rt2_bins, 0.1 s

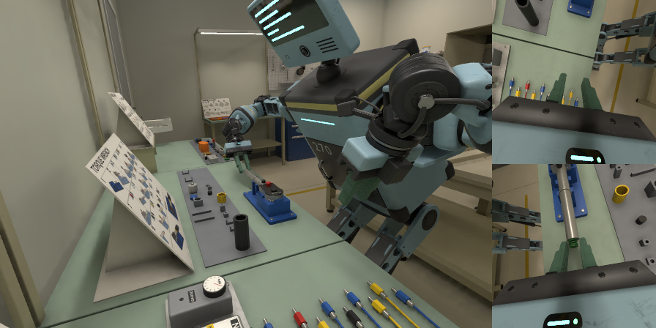R 329 -260 62, 0 71 -71, 100 0 0, 23. L 315 319 174, 0 -46 -89, -100 0 0, 30. Base. Camera 631 651 368, -31 -91 -28, -94 34 -6

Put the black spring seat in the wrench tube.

0 128 127 129 128 128 128 193 128 128 128 128 128 128 185 128 128 128
